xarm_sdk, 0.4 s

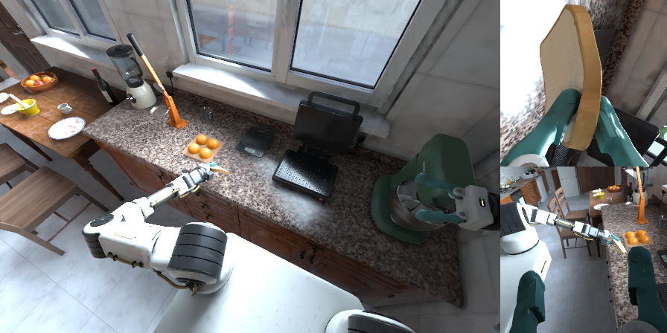R 346 -191 539, -6 99 -12, 99 7 10, 72. L 445 450 138, 87 0 -49, 49 0 87, 8. Camera 8 34 904, 54 27 -80, 45 -89 0
right.set_servo_cartesian([346.2, -190.7, 538.6, 142.0, -81.0, 132.0])
right.set_gripper_position(850)
left.set_servo_cartesian([445.3, 449.9, 137.9, 119.6, 0.0, 89.8])
left.set_gripper_position(94)

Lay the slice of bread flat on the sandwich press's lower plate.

right.set_servo_cartesian([345.9, -191.0, 538.7, 141.9, -81.0, 132.1])
left.set_servo_cartesian([449.0, 449.7, 143.1, 119.6, 0.0, 89.7])
left.set_gripper_position(105)
